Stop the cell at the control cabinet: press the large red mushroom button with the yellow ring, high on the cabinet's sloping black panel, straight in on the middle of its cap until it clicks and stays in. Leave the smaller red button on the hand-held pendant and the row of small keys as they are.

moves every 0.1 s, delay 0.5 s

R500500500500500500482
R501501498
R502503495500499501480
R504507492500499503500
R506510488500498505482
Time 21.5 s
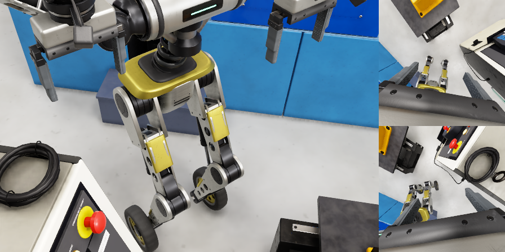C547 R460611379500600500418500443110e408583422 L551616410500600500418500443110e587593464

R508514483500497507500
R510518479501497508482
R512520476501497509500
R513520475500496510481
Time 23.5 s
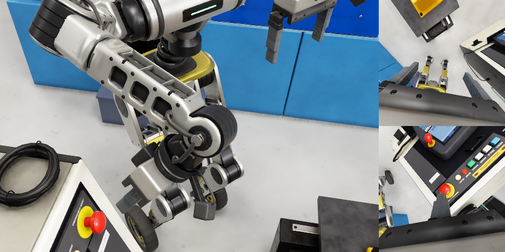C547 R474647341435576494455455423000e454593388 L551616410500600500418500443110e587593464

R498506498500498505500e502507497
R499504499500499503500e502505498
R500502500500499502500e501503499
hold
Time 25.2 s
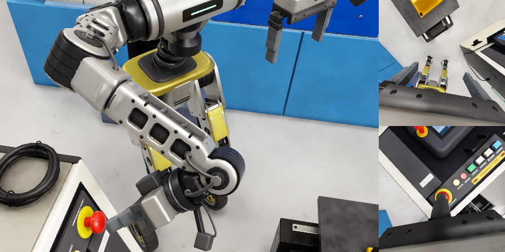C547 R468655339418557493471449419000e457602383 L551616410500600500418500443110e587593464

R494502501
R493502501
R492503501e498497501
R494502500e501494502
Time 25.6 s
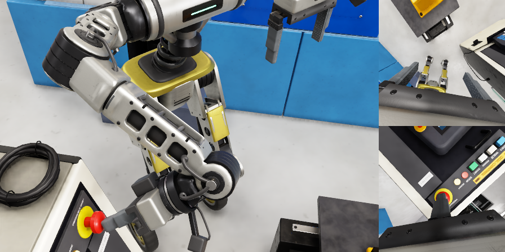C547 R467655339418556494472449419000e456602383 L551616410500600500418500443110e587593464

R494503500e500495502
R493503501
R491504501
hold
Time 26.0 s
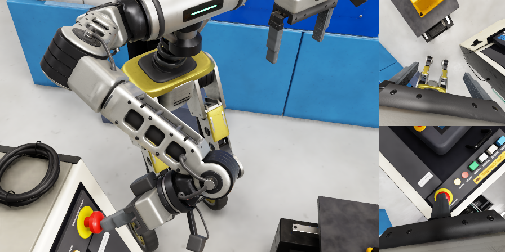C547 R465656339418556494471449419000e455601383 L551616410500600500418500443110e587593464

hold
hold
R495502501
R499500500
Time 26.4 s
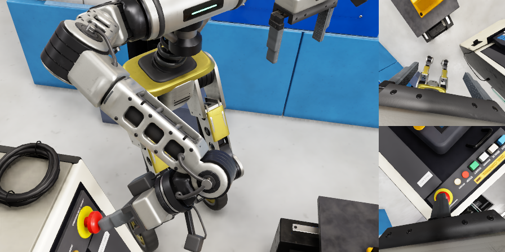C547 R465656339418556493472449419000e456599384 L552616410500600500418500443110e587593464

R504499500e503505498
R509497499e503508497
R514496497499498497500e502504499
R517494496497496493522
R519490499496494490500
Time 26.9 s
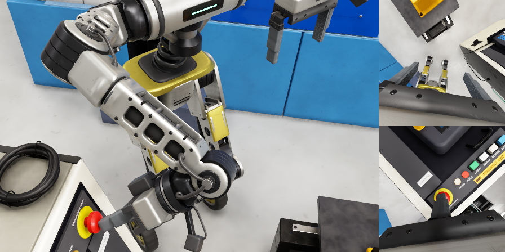C547 R465656339418556494471449419000e456600384 L551616410500600500418500443110e587593464

R519486503496493489534
R519482505496492488500
R518479506496492488522
R517476509496493488500
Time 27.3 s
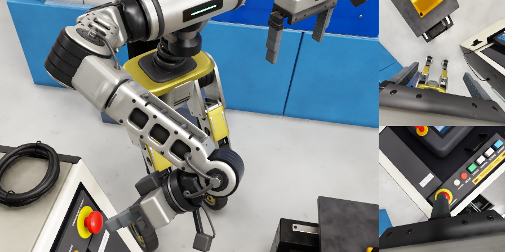C547 R470654338420560491471449419010e457601383 L551616410500600500418500443110e587593464

R515474511496493488522
R513474512496493488500
R511475513497493489522
R509477511497494491500
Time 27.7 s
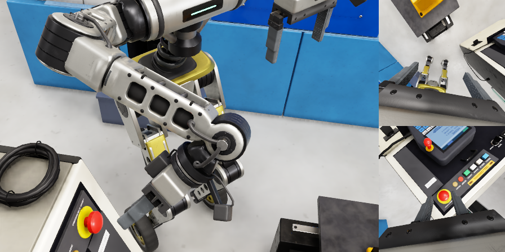C547 R479647340434571478472449419066e453595386 L551616410500600500418500443110e587593464

R508480509497495492500
R507485507498497494500
R505490505499498496500e495499501
R502495503
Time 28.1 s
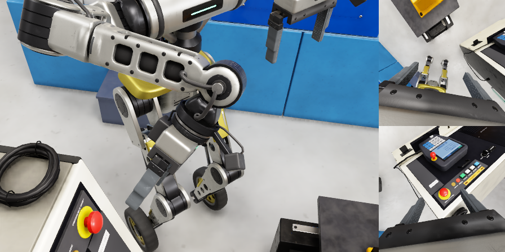C547 R484635345450580467471449419110e445589391 L551616410500600500418500443110e587593464

R500499501
hold
hold
hold
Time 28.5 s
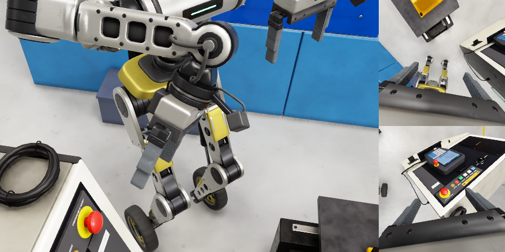C547 R488628349460583462471449419110e442587393 L551616410500600500418500443110e587593464

hold
hold
hold
hold
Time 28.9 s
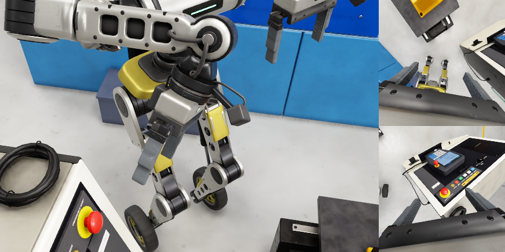C547 R488628349460583462471449419110e441587393 L551616410500600500418500443110e587593464

hold
hold
hold
hold
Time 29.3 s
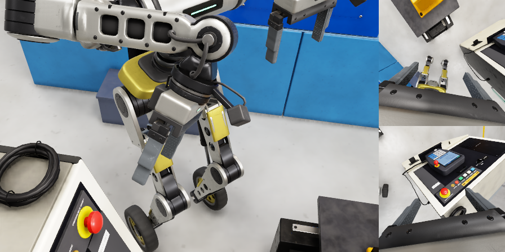C547 R488628349460583462471449419110e441587393 L551616410500600500418500443110e587593464

done
